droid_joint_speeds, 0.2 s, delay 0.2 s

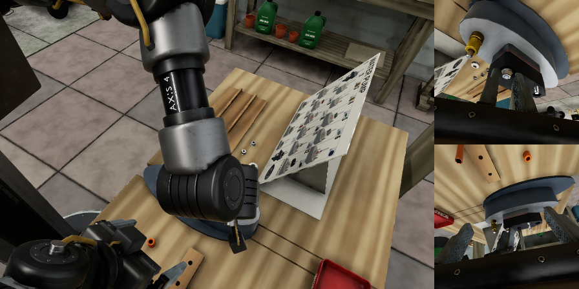R joints 87 27 -97 119 -48 -16 102, 469 -9 992, 17 56 -81, -96 29 0, 110. L joints 104 -11 -142 73 -71 32 -89, 544 158 947, -15 45 -88, -95 -30 0, 22. Torso joints 788. Base. Camera 602 -128 1468, -18 61 -77, 94 34 5

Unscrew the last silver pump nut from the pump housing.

[-0.01, -0.01, 0.00, -0.01, 0.00, -0.01, -0.01, 0.00, -0.02, 0.15, 0.30, 0.34, -0.17, -0.61, -0.45, 0.80, 0.005, 0.000, 0.000, 0.00]
